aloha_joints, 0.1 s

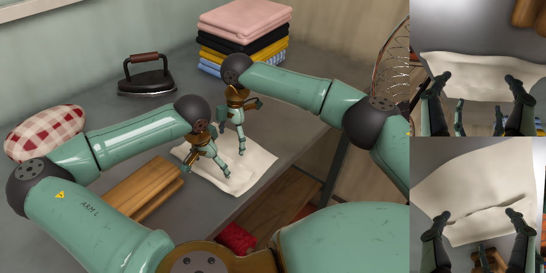R joints 104 -6 -88 53 94 -93 -147, 482 98 39, -3 3 -100, -89 -45 1, 72, tips 0 -42 97, 0 41 97. L joints 99 59 -84 122 85 -77 -69, 412 144 31, 22 -21 -95, 66 75 -1, 70, tips 0 41 97, 0 -40 98. Torso joints 198. Camera -78 164 531, 76 -1 -65, -2 -100 -1
[1.722, 1.034, -1.461, 2.123, 1.484, -1.351, -1.198, 0.84, 0.000, 0.041, 0.097, 0.000, -0.040, 0.098, 1.821, -0.110, -1.531, 0.932, 1.632, -1.615, -2.558, 0.86, 0.000, -0.042, 0.097, 0.000, 0.041, 0.097, 0.198]

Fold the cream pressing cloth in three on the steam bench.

[1.744, 0.980, -1.453, 2.031, 1.500, -1.409, -1.060, 0.66, 0.000, 0.033, 0.097, 0.000, -0.031, 0.097, 1.820, -0.036, -1.521, 1.047, 1.629, -1.617, -2.343, 0.67, 0.000, -0.034, 0.096, 0.000, 0.030, 0.097, 0.199]
